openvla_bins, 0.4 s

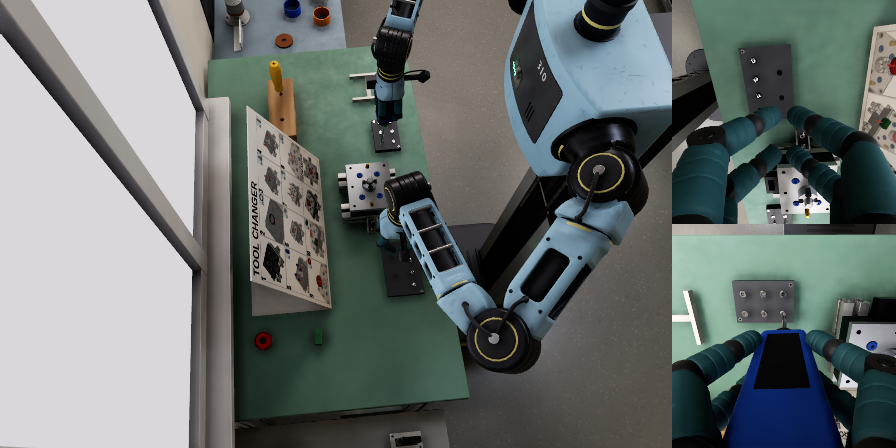R 125 -283 1322, 2 41 91, 10 91 -41, 32, tips 19 -24 129, 19 24 130, -19 26 130, -19 -25 130. L 132 37 1157, 2 42 91, -100 2 2, 3, tips 19 10 131, 19 -10 131, -19 -9 131, -19 10 131. Base. Camera 2106, -2 -41 -91

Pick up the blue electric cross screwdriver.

128 127 127 128 128 128 39 128 128 128 128 128 128 128 128 128 128 128 128 128 128 128 128 128 128 8 128 128 128 128 128 128 128 128 128 128 128 128 128 128 128
